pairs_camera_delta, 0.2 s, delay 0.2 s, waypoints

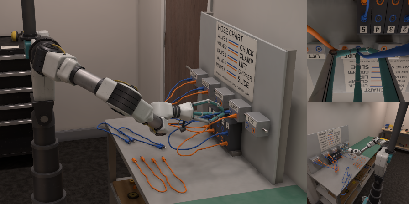R 298 46 2227, 95 2 31, -19 -76 62, 5, tips 0 -9 200, 8 4 200, -7 4 200. Base. Camera 1025, 1 -94 -34

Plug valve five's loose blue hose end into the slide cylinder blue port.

position x=+20 y=-4 z=+1 rotation rx=+0.2 ry=+0.1 rz=+0.0 grip=-5 thumb thumb_x=+0 thumb_y=+9 thumb_z=-3 index index_x=-11 index_y=-4 index_z=-4 middle middle_x=+3 middle_y=-2 middle_z=+0 | base forward=-1 left=+1 turn_left=+0.0
